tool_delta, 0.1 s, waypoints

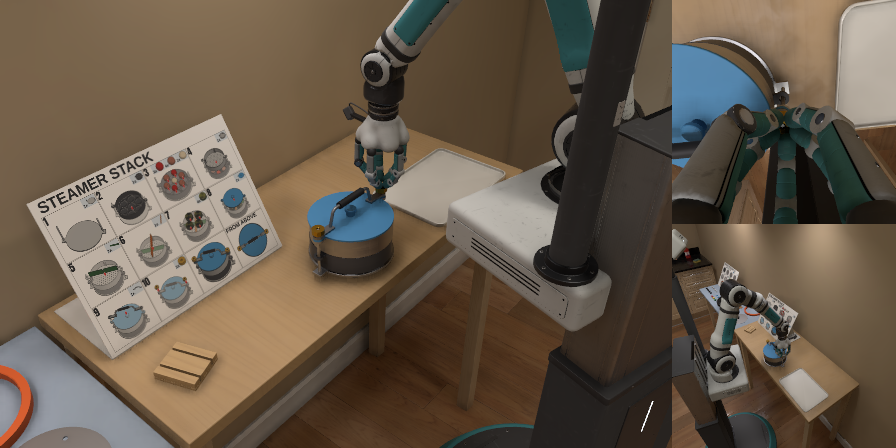R 81 753 1207, 0 100 0, 98 0 -22, 11, tips 0 -14 147, 14 -5 148, 10 8 146, -5 12 146, -11 -4 146. Base. Camera 1763, -1 58 81, 100 2 0

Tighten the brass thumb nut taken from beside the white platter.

R498501505500500513503t500500499i499501499m497505502r494498502l499497501 B500500500
